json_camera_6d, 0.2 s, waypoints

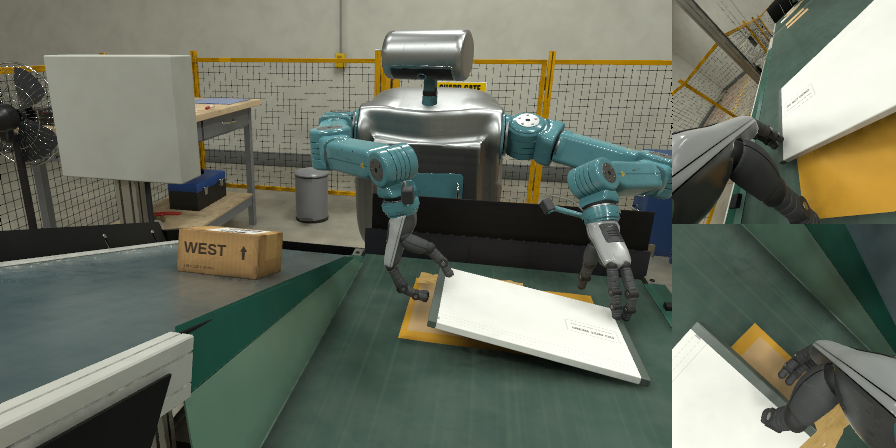R 174 104 961, 74 67 -1, -62 69 38, 48, tips 15 16 124, 21 78 125, 4 78 125. L 482 134 986, -1 94 33, -13 -33 94, 96, tips 15 12 123, 21 -107 124, 4 -106 126. Camera 462, 0 -95 -32
{"right": {"position": [0.174, 0.104, 0.961], "rotation": [-0.258, 0.272, -0.927, -0.617, 0.692, 0.375], "gripper": 0.048, "thumb": [0.015, 0.016, 0.124], "index": [0.021, 0.078, 0.125], "middle": [0.004, 0.078, 0.125]}, "left": {"position": [0.482, 0.134, 0.986], "rotation": [-0.992, 0.032, -0.125, -0.129, -0.328, 0.936], "gripper": 0.096, "thumb": [0.015, 0.012, 0.123], "index": [0.021, -0.107, 0.124], "middle": [0.004, -0.106, 0.126]}}

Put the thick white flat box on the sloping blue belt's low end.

{"right": {"position": [0.183, 0.108, 0.956], "rotation": [-0.286, 0.264, -0.921, -0.558, 0.736, 0.384], "gripper": 0.037, "thumb": [0.015, 0.020, 0.124], "index": [0.021, 0.076, 0.125], "middle": [0.004, 0.077, 0.125]}, "left": {"position": [0.481, 0.142, 0.990], "rotation": [-0.992, 0.037, -0.120, -0.125, -0.363, 0.924], "gripper": 0.096, "thumb": [0.015, 0.012, 0.123], "index": [0.022, -0.100, 0.126], "middle": [0.004, -0.107, 0.126]}}
